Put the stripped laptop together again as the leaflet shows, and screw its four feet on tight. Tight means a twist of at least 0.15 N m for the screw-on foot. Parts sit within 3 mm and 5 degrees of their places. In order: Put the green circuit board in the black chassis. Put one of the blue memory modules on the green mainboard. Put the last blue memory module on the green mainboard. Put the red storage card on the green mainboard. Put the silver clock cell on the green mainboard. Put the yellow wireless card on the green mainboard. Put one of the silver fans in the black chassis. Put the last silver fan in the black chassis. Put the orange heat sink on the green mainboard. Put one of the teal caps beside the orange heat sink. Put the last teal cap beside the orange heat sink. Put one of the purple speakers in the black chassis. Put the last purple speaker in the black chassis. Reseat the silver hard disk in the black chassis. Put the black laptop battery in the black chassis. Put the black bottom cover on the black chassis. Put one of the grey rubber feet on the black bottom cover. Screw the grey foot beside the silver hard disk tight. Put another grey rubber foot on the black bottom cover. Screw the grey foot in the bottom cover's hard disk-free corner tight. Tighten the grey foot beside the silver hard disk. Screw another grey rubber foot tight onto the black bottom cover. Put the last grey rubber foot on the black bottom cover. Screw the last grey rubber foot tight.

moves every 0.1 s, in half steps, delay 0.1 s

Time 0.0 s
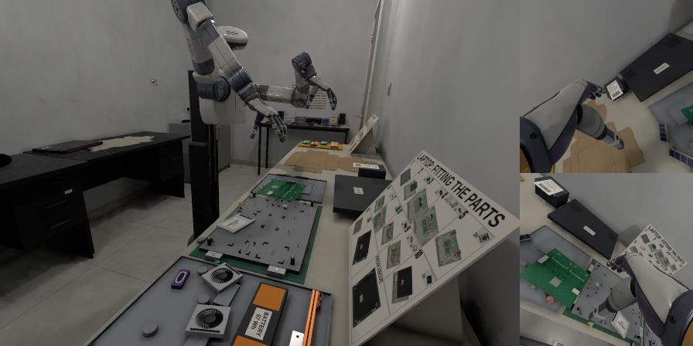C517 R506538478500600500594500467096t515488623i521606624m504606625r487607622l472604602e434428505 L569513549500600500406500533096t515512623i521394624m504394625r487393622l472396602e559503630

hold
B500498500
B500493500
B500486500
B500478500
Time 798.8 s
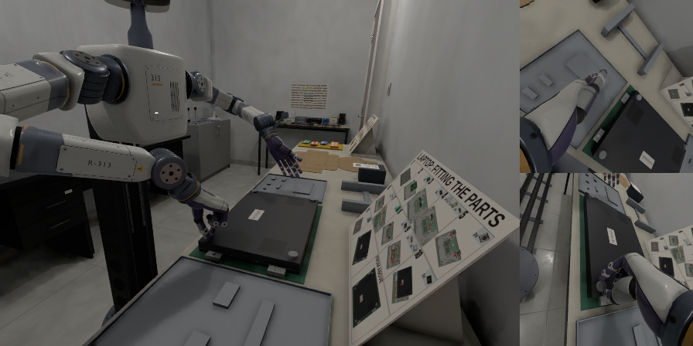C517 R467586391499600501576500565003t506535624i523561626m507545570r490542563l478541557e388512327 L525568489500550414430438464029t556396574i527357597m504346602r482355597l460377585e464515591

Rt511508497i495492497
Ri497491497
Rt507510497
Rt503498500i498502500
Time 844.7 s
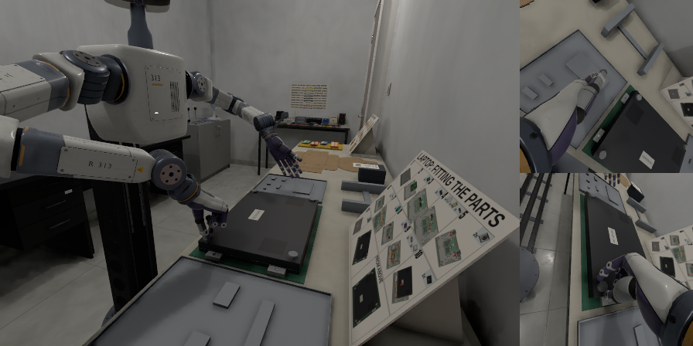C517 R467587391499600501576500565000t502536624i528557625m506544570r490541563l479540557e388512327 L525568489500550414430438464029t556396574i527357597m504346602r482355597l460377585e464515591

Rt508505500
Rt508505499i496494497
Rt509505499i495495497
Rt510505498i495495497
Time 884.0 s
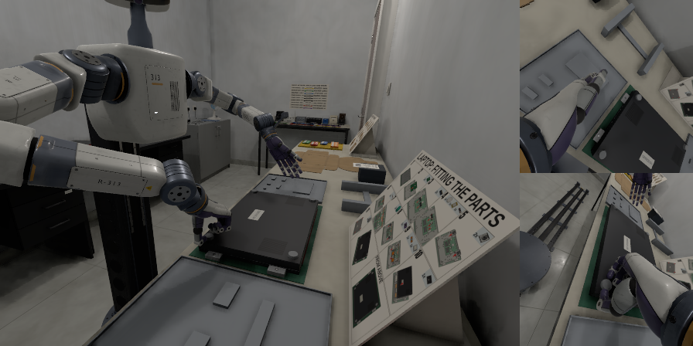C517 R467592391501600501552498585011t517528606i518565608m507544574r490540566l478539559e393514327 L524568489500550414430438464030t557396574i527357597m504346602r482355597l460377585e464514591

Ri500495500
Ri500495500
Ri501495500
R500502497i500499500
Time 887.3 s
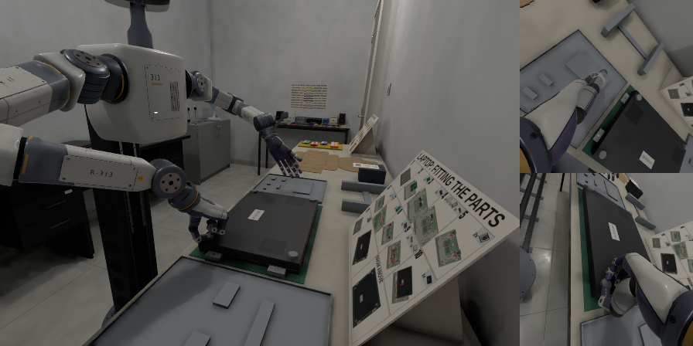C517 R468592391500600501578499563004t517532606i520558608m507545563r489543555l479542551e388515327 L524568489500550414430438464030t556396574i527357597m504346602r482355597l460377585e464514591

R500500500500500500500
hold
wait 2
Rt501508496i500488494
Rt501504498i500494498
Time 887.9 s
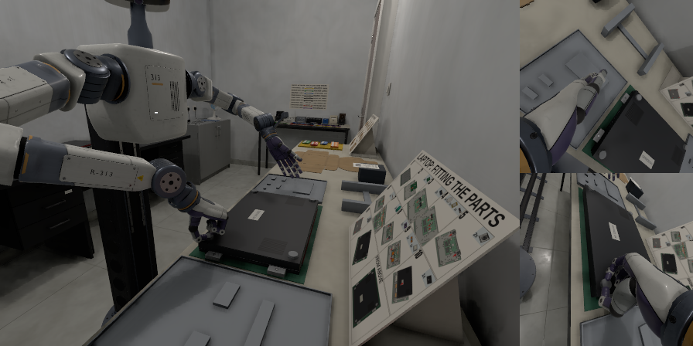C517 R467592391500600501578499563004t516533607i519558608m507545563r489543555l479542551e388515327 L525568489500550414430438464030t556396574i527357597m504346602r482355597l460377585e464514591

Rt501500500i501500500
Rt500497500i502502499
Rt500495500i501504499
Rt499493499i499510499m500499503r500498502l500499501
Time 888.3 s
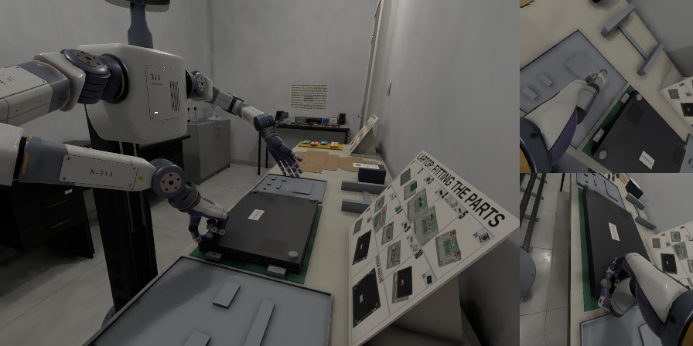C517 R468592391500600501578499563008t516530607i520561608m507545563r489543555l479542551e388515327 L525568489500550414430438464030t556396574i527357597m504346602r482355597l460377585e464514591

Rt500494500i498510499m500499506r500499503l501497503
Rt500498500i497505500m500500506r500500506l501498506
Rt501500500i498500500m500500506r500500507l500499506
Rm500500505
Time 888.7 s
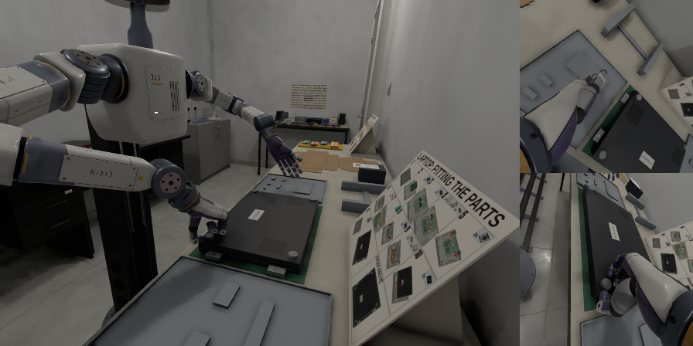C517 R468592391500600501578499563017t516525607i518569608m507544570r489542561l479539557e388515327 L525568489500550414430438464030t556396574i527357597m504346602r482355597l460377585e464514591

Rm500499504r501498504l500500502
Rl500500501
Rr500499502l500500501
Rr500500501
R502500501
R502500504t500501500i500499500
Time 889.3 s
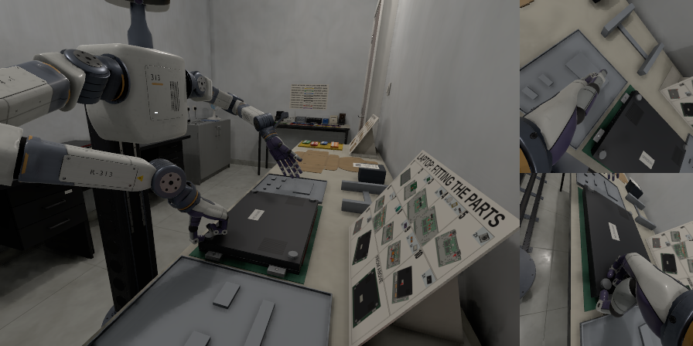C517 R468592391500600501578499563016t517525606i517569608m507543574r490540566l479539559e388515327 L525568489500550414430438464030t556396574i527357597m504346602r482355597l460377585e464514591

R502500504501500498500t500505500i500495500
hold
Rt500499500i500495500
Ri501495500
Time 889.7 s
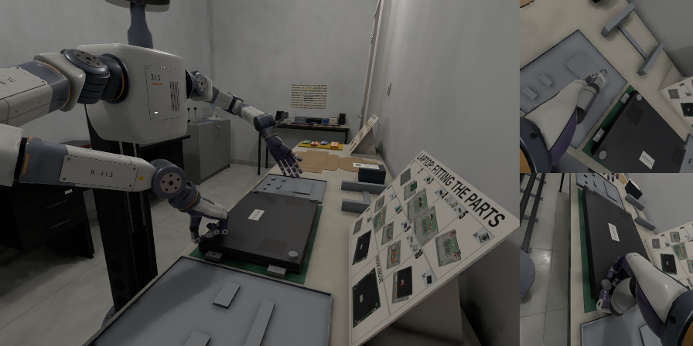C517 R468592391501600501578498563011t517527607i518564608m507543574r490540566l479539559e388515327 L524568489500550414430438464030t556396574i527357597m504346602r482355597l460377585e464514591

Ri501495500
Ri500497500
Rt500504499i500497498r500500499
Rt501509497i501494496m500500497r500500497l500500497
Rt501511496i502491495
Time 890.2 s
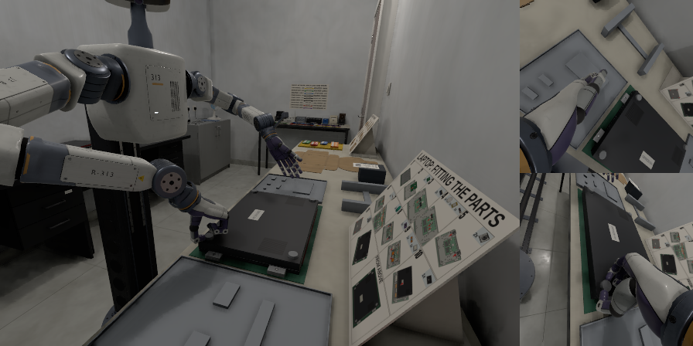C517 R468592391501600501578498563010t517527607i518560608m507543574r490540566l479539559e388515327 L525568489500550414430438464030t556396574i527357597m504346602r482355597l460377585e464514591

Rm500500497r500500497
Rt501508496m500500497r500500497l501501498
R500502503500504500500m500500497l501501498
R500502503500508500500m500500497r500500497l500501498
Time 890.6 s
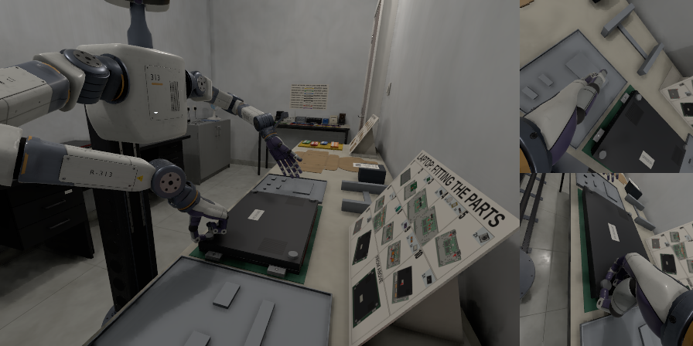C517 R468592391501600501578498562009t517529607i518561608m507543569r490540561l479540556e388515327 L525568489500550414430438464030t556396574i527357597m504346602r482355597l460377585e464514591

R500502503500512500500
R502502501500512500500m500500497r500501497l500500498
R502502501500512500500
R502502501500512500500m500500497r500501498l500501498
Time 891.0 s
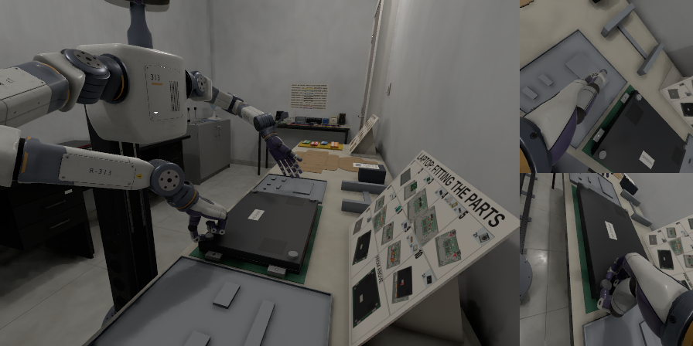C517 R468592391501600501583498556009t516529607i519561608m507543566r490541558l479540553e387516328 L524568489500550414430438464030t556396574i527357597m504346602r482355597l460377585e464514591

R502502501500512500500
R502500501500512500500
R502500501500510500500m500501499r499501499l500501499
hold
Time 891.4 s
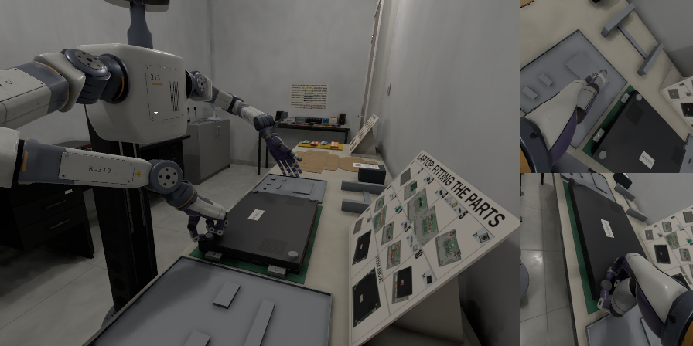C517 R468591391501600501587498549008t516529607i519561608m507543564r490542557l479541552e386517328 L524568489500550414430438464030t556396574i527357597m504346602r482355597l460377585e464514591

hold
R502500501500502500500
R502502501500508500500
R502502501499514502500
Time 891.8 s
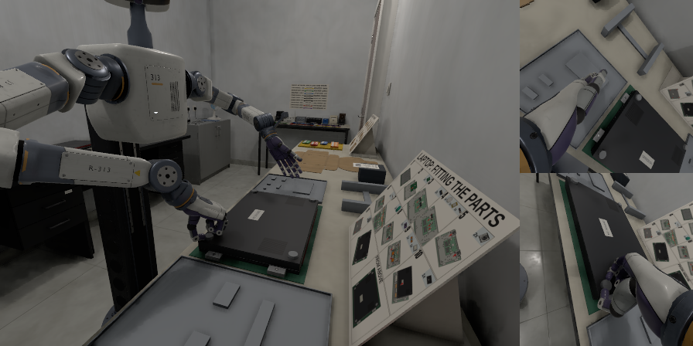C517 R468592391501600501588498548009t516529607i519561608m507544563r490542556l478542551e386517328 L525568489500550414430438464030t556396574i527357597m504346602r482355597l460377585e464514591

R500502500499516502500
R500502500500516500500
R500502500500516500500
R501502498500516500500
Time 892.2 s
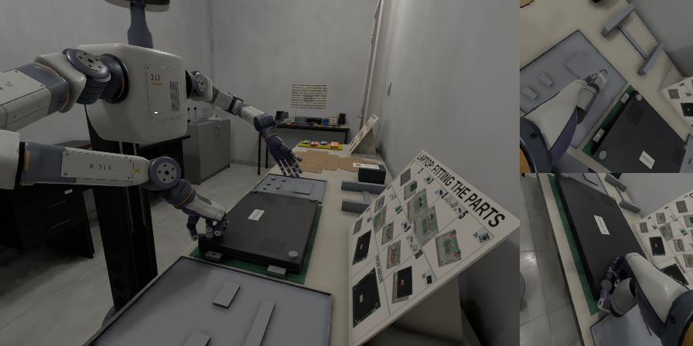C517 R467592391501600501593498538009t516529607i519562608m507544563r490542556l478542551e385519329 L525568489500550414430438464030t556396574i527357597m504346602r482355597l460377585e464514591

hold
hold
R503502500500502500500
hold
hold
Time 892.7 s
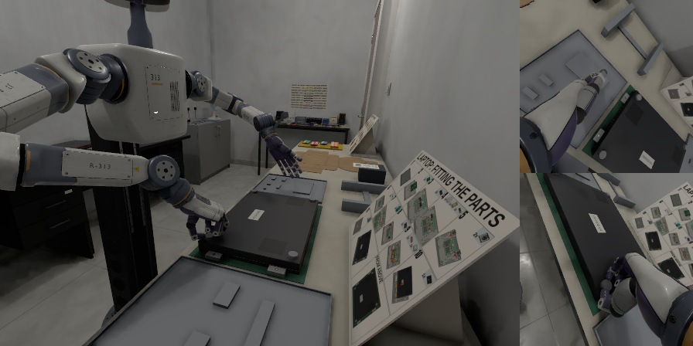C517 R467592391502600501595498533009t516529607i519562608m507544563r490542556l478542551e385519329 L524568489500550414430438464030t556396574i527357597m504346602r482355597l460377585e464514591

R501502498500508500500
R501502498500514500500
R501502498502514501500
R500502497500514503500
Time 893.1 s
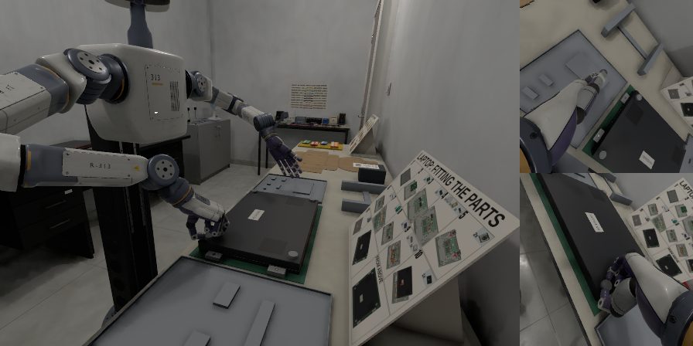C517 R467592391501600502597498526009t516529607i519562608m507544563r490542556l478542551e385520329 L524568489500550414430438464030t556396574i527357597m504346602r482355597l460377585e464514591

R500502497499516502500t504507495i501490495m500501500r500501499
R500502497500516500500
R500502497500510500500
hold
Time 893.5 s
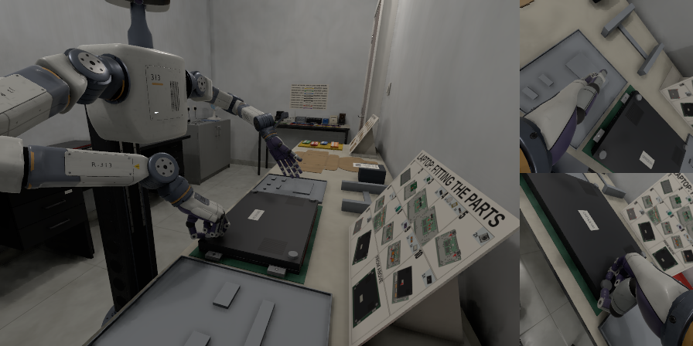C517 R467592391501600501598498517009t517529607i518562609m507545563r490543556l478542551e385522330 L525568489500550414430438464030t556396574i527357597m504346602r482355597l460377585e464514591

hold
R501502498500506500500
R500502500500510500500
R500502500500510500500
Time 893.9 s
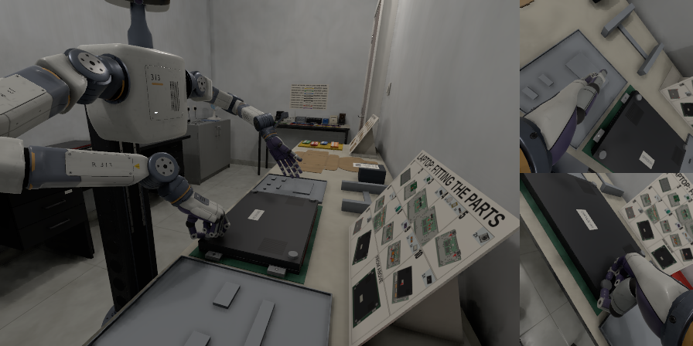C517 R467592391502600501599498514009t517529607i518562609m507545563r490543556l478542551e385522330 L525568489500550414430438464030t556396574i527357597m504346602r482355597l460377585e464514591

R500502500502510501500
R500502500502512501500
R501502498500512500500
hold
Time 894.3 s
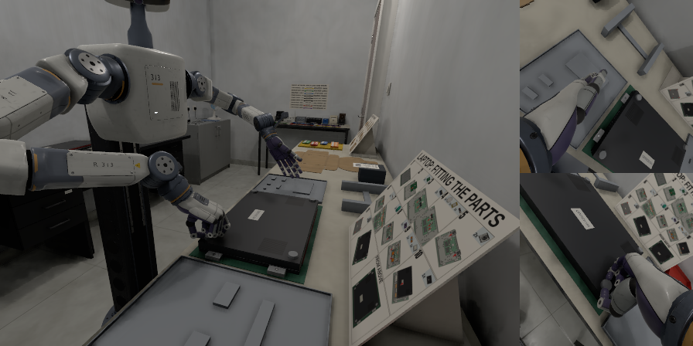C517 R467592391501600501600498507009t517529607i518562609m507545563r490543556l478542551e385524330 L525568489500550414430438464030t556396574i527357597m504346602r482355597l460377585e464514591

hold
R500502500499504502500
R500502500499506502500
R500502500500508500500
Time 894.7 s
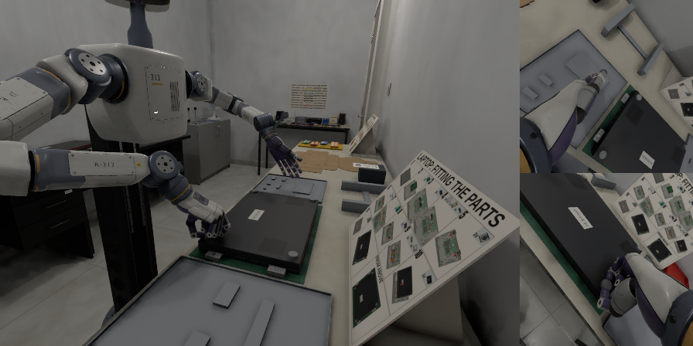C517 R467592391501600501600499505009t517529607i518562609m507545563r490543556l478542551e385525331 L525568489500550414430438464030t556396574i527357597m504346602r482355597l460377585e464514591

R500502500502508501500
R500502500502508501500
R500502500500508500500
hold
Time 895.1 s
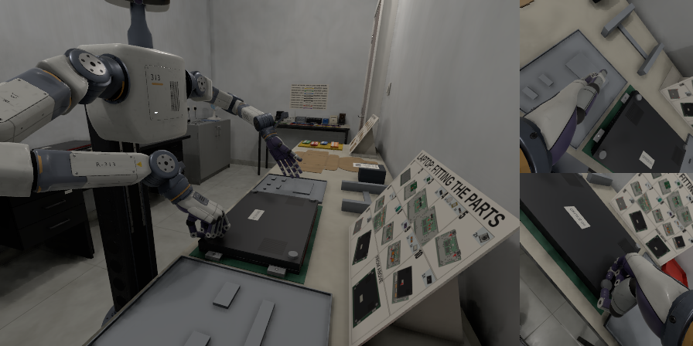C517 R467592391501600501600499500009t517529607i518562609m507545563r490543556l478542551e385526331 L525568489500550414430438464030t556396574i527357597m504346602r482355597l460377585e464514591

hold
R500502500502504501500
R500502500502506501500
R501504498500508500500
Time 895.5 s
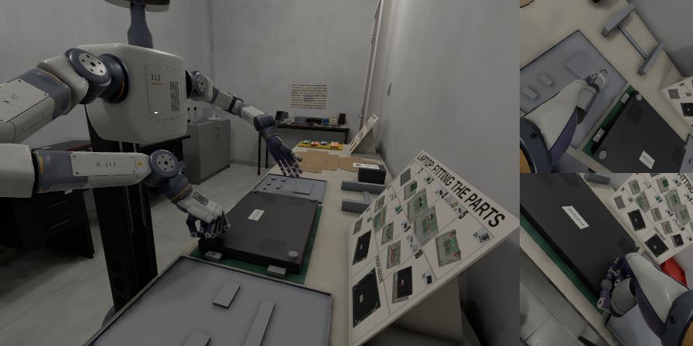C517 R467592391501600502600499498009t516529607i518563609m507545563r490543556l478542551e386526331 L525568489500550414430438464030t556396574i527357597m504346602r482355597l460377585e464514591

R500504497499508502500
R500504497499508502500
R500504500500508500500
hold
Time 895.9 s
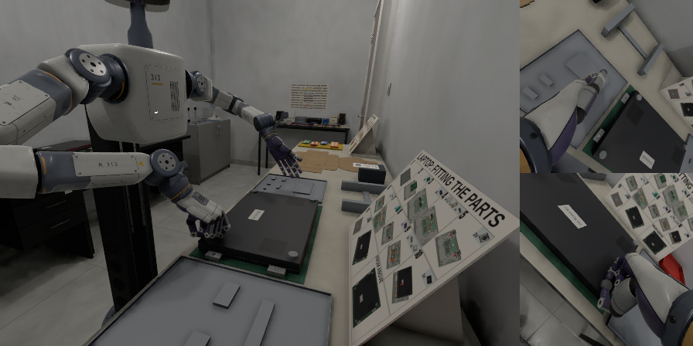C517 R467592391501600501600499493009t516529607i518563609m507545563r490543556l478542551e386527332 L525568489500550414430438464030t556396574i527357597m504346602r482355597l460377585e464514591

hold
hold
R500500500500500500500
hold
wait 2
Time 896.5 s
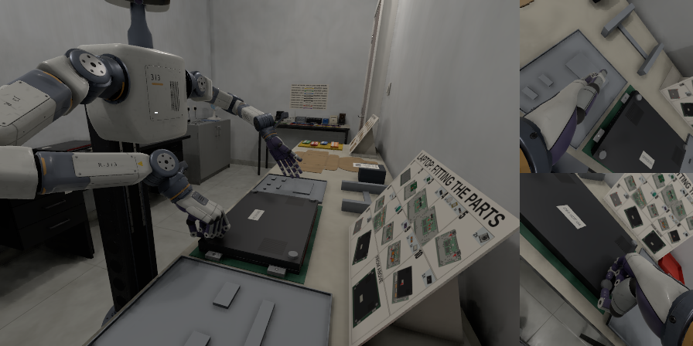C517 R467592391502600501600498493009t516529607i518563609m507545563r490543556l478542551e386527332 L525568489500550414430438464030t556396574i527357597m504346602r482355597l460377585e464514591

Rt503506498i501491496
Rt501502499i500496499
Rt500499500i500501500
Rt500497501i500503500
Rt500495500i500505499
Rt500493501i499507499m500499504r500499504l500498502
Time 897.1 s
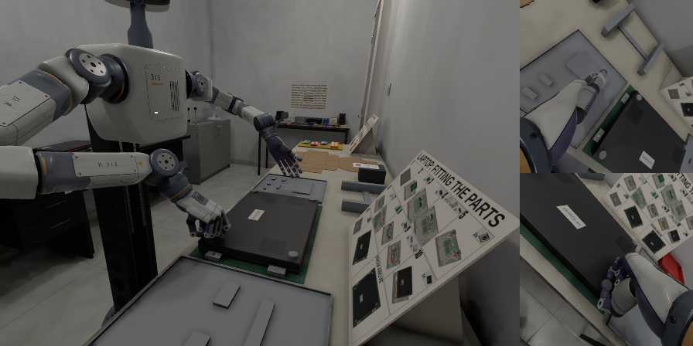C517 R467592391502600501600499493014t516527607i518566609m507545563r490543556l478542551e386527332 L525568489500550414430438464030t556396574i527357597m504346602r482355597l460377585e464514591

Rt500498499i499504499m500499506l500499503
Rt501500499m500500506r500498507l501498506
Rm500500506l500499503
Rm500499505r500501503
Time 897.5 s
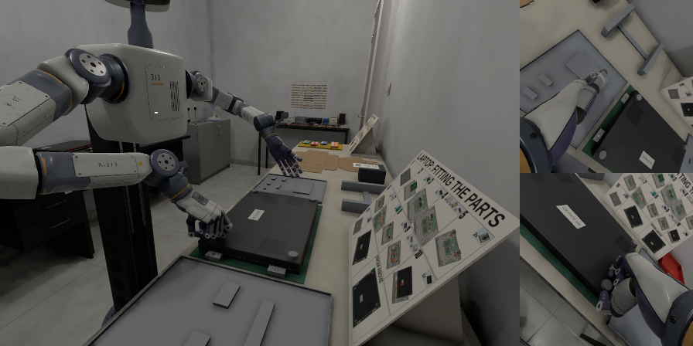C517 R467592391502600501600499492018t517524606i517570608m507544570r490541563l479540556e386527332 L525568489500550414430438464030t556396574i527357597m504346602r482355597l460377585e464514591

Rr500500502l500500502
Rm499500502r500500502
Rr500499502
Rt500499500m500500501l500500501
R500488500l500500501
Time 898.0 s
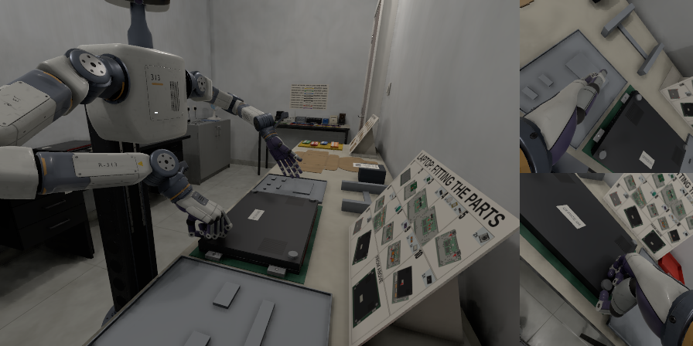C517 R467592391502600501600498492017t517524606i517570608m506544574r490541565l478540558e386527332 L525568489500550414430438464030t556396574i527357597m504346602r482355597l460377585e464514591

R500472500499502502500t500496500i500504500
R502456491499498502500t500496500r500500501l501499501
R506448481500494500500
R505448463500488500500t498491505i498509505
